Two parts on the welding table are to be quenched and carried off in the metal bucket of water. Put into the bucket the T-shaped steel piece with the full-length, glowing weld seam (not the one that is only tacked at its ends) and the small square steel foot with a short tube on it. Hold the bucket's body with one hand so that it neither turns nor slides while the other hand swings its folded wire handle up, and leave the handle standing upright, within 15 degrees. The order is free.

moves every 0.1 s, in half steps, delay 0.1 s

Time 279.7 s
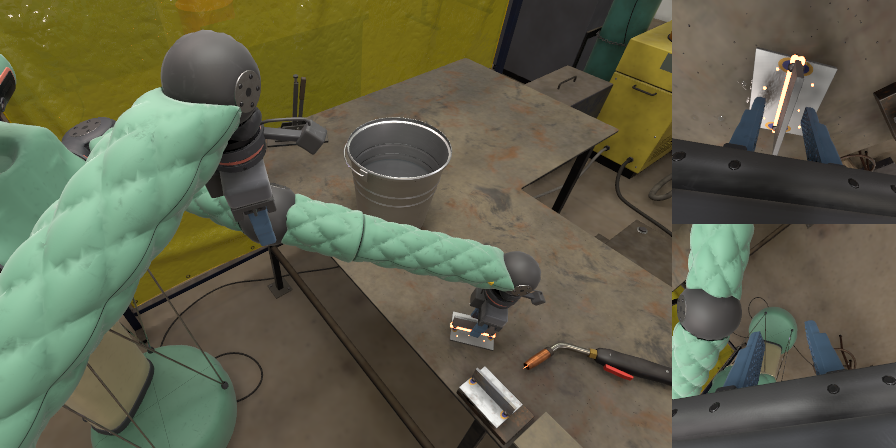C546 R477600348507599511528509405045e409593246 L582721380485599504473500404036e467633390

hold
hold
hold
L497494503
L498480506
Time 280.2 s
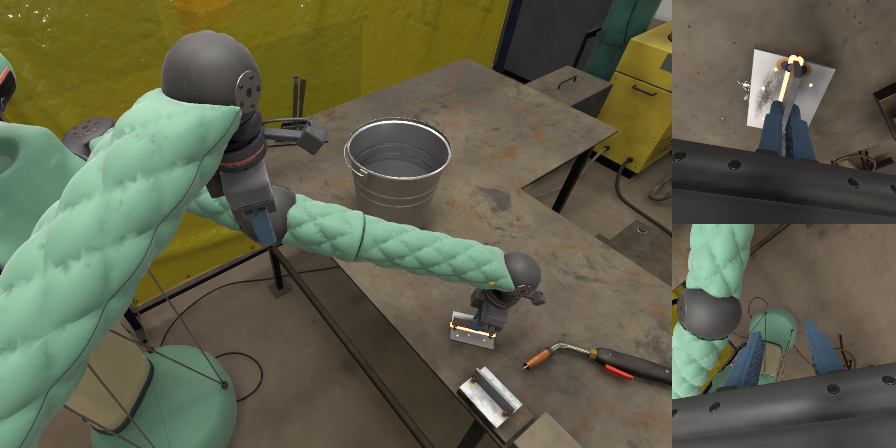C546 R477600348507599511528509405045e409593246 L582721380485599504473500404006e467633390

L498462510
L498436516
L497412520
L497396531
L499388542
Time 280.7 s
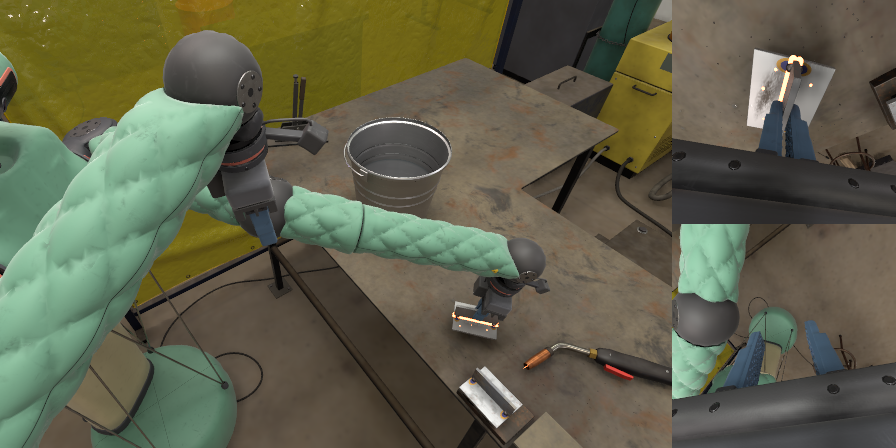C546 R477600348507599511528509405045e409593246 L582708383485599504473500404006e464623390

L501394560501500498500
L501400571
L499402577
L499406577501500498500
L499408581e518472548
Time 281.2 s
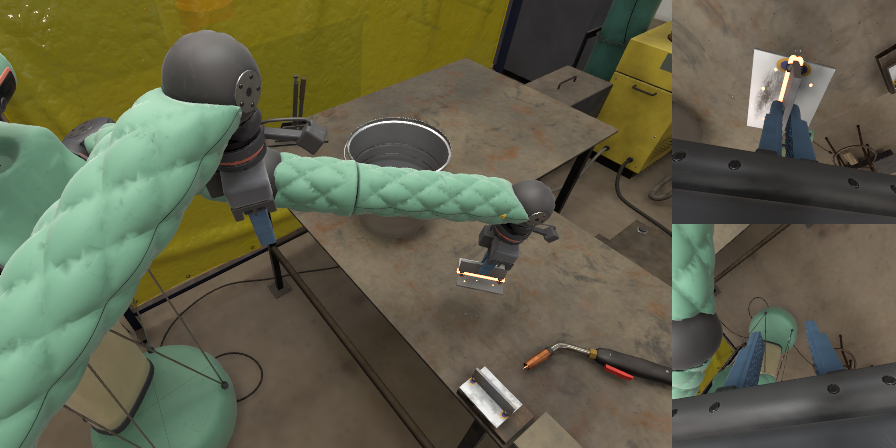C546 R477600349507599511528509405045e409593246 L582683399486599505473501404006e462608393

L498408583501500498500e520470555
L498408583501502498500
L497410580499502497500
L493414585
L486420587501500498500
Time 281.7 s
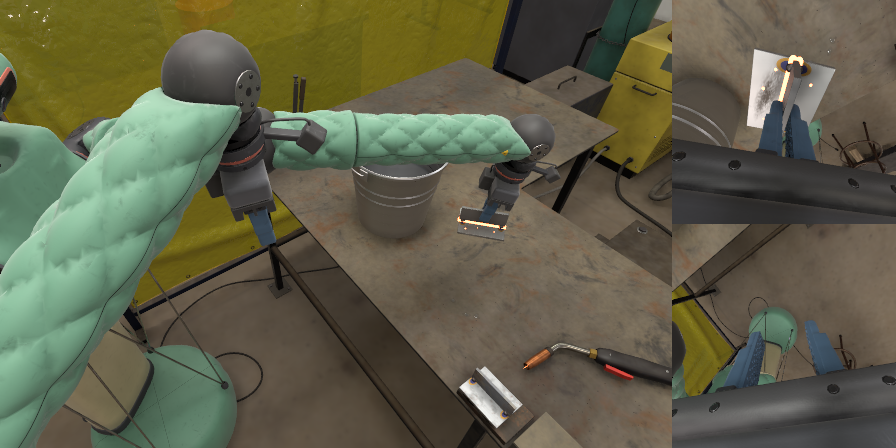C546 R477600349507599511528509405045e409594246 L583661420488599505472501404006e462595402

L475428593
L464438595501500498500
L453450602501500496500e495468524
L445464601e492468521
L439480599501500498500
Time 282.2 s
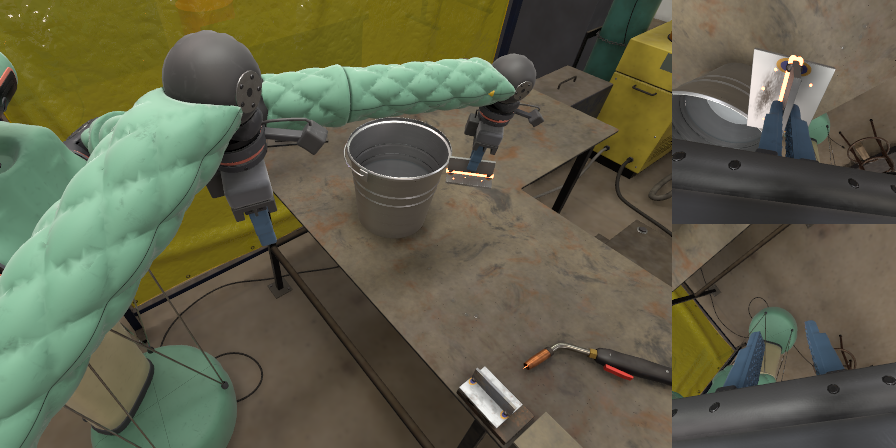C546 R477600349507599511528509405045e409594246 L574647444491599506472503404006e456582405

L434490599
L431498598501500498500
L430500595
L427498596501500498500e493476519
L428500593e491458541
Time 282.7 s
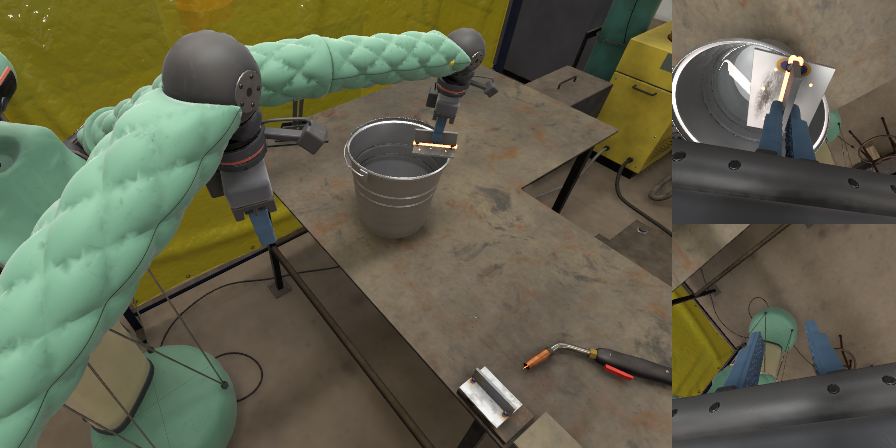C546 R477600349507599511528509405045e409594246 L557646469492600506472504404006e450573406

L436498585501500498500e492460544
L443498577e499476536
L457496556e506492524
L471496536
L485496518
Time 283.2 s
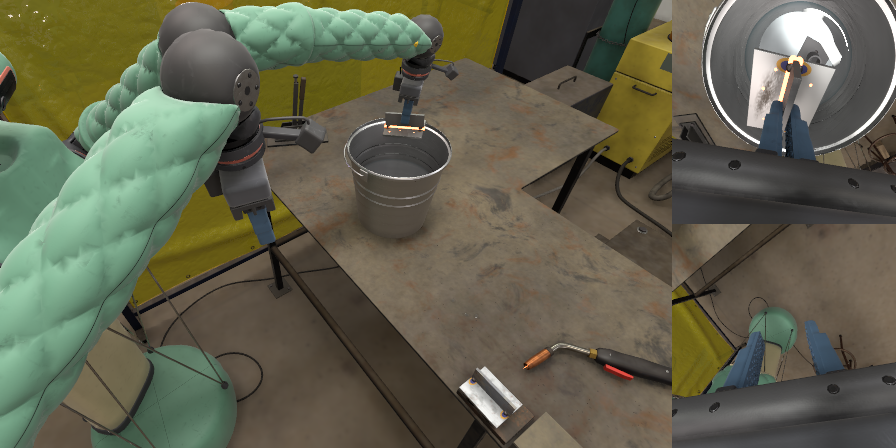C546 R477600349507599511528509405045e409594246 L543647488494600506472504404006e445563412

hold
L499494504
hold
hold
hold
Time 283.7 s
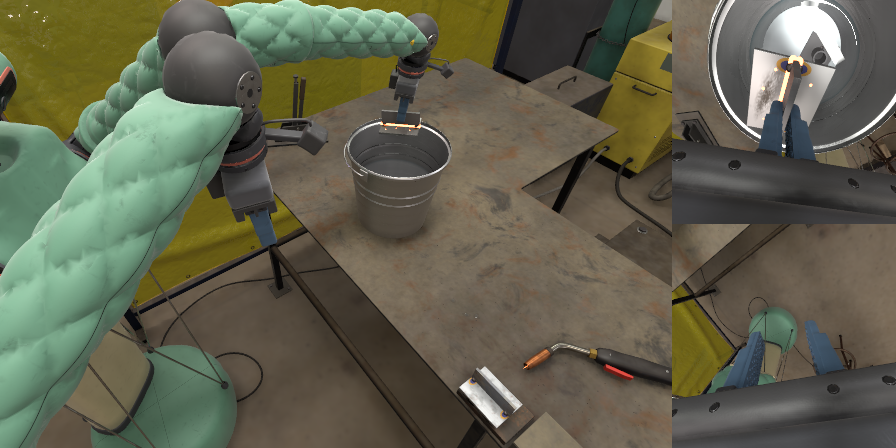C546 R477600348507599511528509405045e409594246 L542647489493600506472504404006e445563413

L497508503501502498500
L497526503
L499550504
L499570504
L499590504
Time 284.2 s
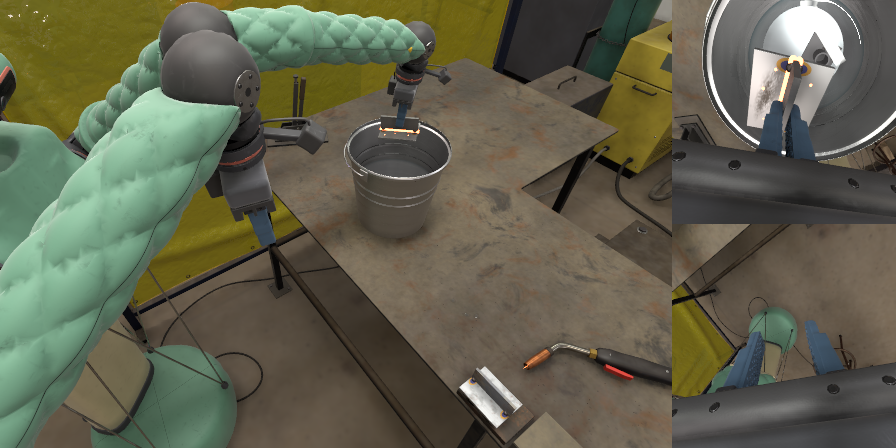C546 R477600348507599511528509405045e409594246 L542655489494600507471505404006e448566412

L499602504e545552506
L499606504e546554509
L497606501e548558510
L496606500e546560509
L496606500e548564510
